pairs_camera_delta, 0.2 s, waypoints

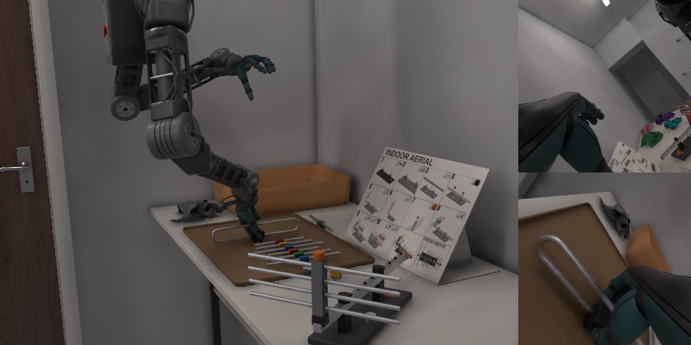R -11 178 1893, 43 85 29, -33 -15 93, 28, tips 15 25 124, 24 68 126, 6 68 125, -10 41 65. L -3 -272 1958, 45 79 -42, -39 59 70, 96, tips 15 12 123, 21 -106 124, 4 -106 125, -13 -107 122. Base. Camera 579, -4 -98 -20

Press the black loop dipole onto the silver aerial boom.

R: position x=+0 y=-1 z=+0 grip=-16 thumb thumb_x=+2 thumb_y=+23 thumb_z=-7 index index_x=-1 index_y=-12 index_z=-4 middle middle_x=-1 middle_y=-10 middle_z=-4 ring ring_x=+0 ring_y=+0 ring_z=-3 | L: position x=+0 y=+0 z=+0 | base forward=+0 left=+0 turn_left=+0.0
